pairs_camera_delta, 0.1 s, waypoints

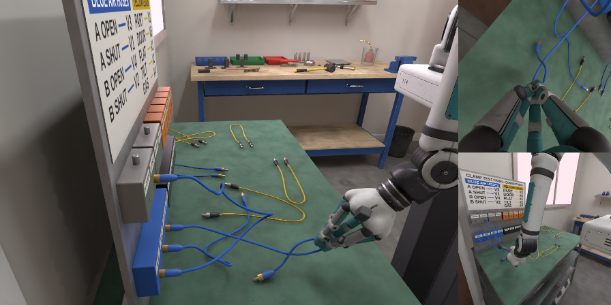R 202 185 618, -65 65 40, 17 -39 91, 0, tips 0 -6 149, 9 -4 152, 6 6 151, -2 5 150, -8 -3 151. Base. Camera 520, 1 -90 -45

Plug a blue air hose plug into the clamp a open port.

position x=+1 y=+3 z=+4 rotation rx=+0.0 ry=-0.1 rz=+0.3 grip=+57 thumb thumb_x=+0 thumb_y=+32 thumb_z=-25 index index_x=-47 index_y=+16 index_z=-40 middle middle_x=-30 middle_y=-38 middle_z=-39 ring ring_x=+26 ring_y=-37 ring_z=-37 little little_x=+46 little_y=+16 little_z=-39 | base forward=+0 left=+0 turn_left=-0.1
